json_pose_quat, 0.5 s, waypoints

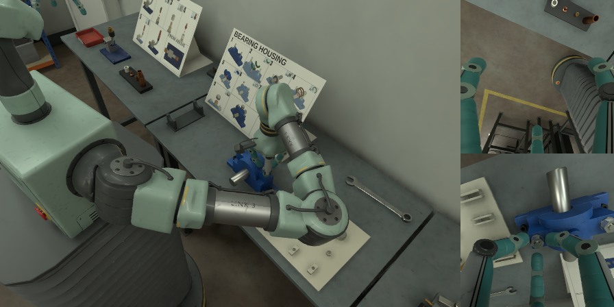R 417 -295 99, 0 0 -100, 84 54 0, 27, tips 0 -21 147, 19 11 146, -19 11 147. L 379 555 324, 0 0 -100, 65 -76 0, 142, tips 0 82 147, 71 -41 147, -71 -41 147. Base. Camera -93 -565 792, 52 41 -75, 62 -78 0
{"right": {"position": [0.417, -0.295, 0.099], "rotation": [0.001, 0.477, 0.879, -0.001], "gripper": 0.027, "thumb": [0.000, -0.021, 0.147], "index": [0.019, 0.011, 0.146], "middle": [-0.019, 0.011, 0.147]}, "left": {"position": [0.379, 0.555, 0.324], "rotation": [0.001, 0.938, 0.346, -0.001], "gripper": 0.142, "thumb": [0.000, 0.082, 0.147], "index": [0.071, -0.041, 0.147], "middle": [-0.071, -0.041, 0.147]}, "base": [0.000, 0.000, 0.000]}

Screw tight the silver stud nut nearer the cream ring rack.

{"right": {"position": [0.417, -0.295, 0.109], "rotation": [0.001, 0.222, 0.975, -0.002], "gripper": 0.028, "thumb": [0.000, -0.021, 0.146], "index": [0.019, 0.012, 0.147]}}
